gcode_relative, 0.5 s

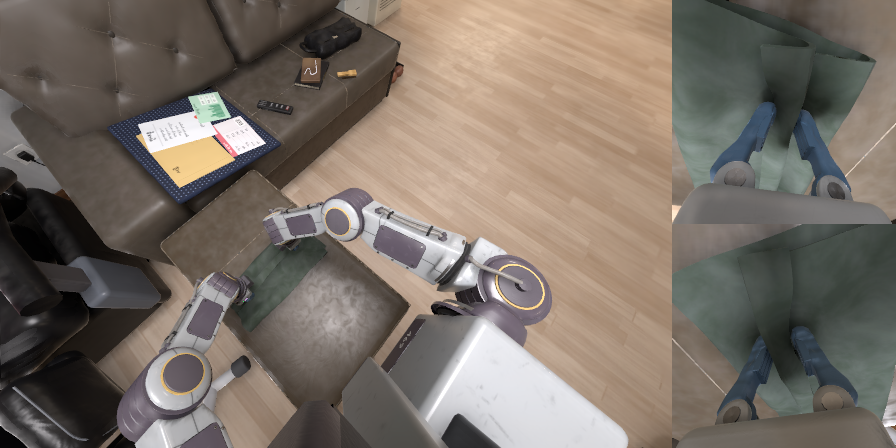R 458 -99 38, 0 0 -100, -100 1 0, 16. L 448 112 37, 0 0 -100, 100 -1 0, 16. Base. Camera 198 -41 794, 24 -27 -93, -74 -68 0

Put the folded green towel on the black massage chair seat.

T1 G91 G1 X19.5 Y-1.5 Z-1.5 A-0.3 B-0.2 C0.0 S25.8
T2 G91 G1 X22.5 Y-0.1 Z-0.5 A-0.1 B0.0 C0.0 S27.0
